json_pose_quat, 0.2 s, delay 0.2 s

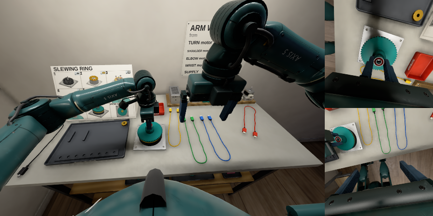R 327 -133 255, 0 0 -100, 0 -100 0, 110. L 440 36 101, 0 0 -100, 100 4 0, 27. Base. Camera 113 -5 482, 75 -4 -66, -6 -100 0
{"right": {"position": [0.327, -0.133, 0.255], "rotation": [0.000, 1.000, 0.000, 0.000], "gripper": 0.110}, "left": {"position": [0.440, 0.036, 0.101], "rotation": [0.002, -0.693, -0.721, 0.000], "gripper": 0.027}, "base": [0.000, 0.000, 0.000]}

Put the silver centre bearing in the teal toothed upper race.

{"left": {"position": [0.441, 0.036, 0.095], "gripper": 0.016}}
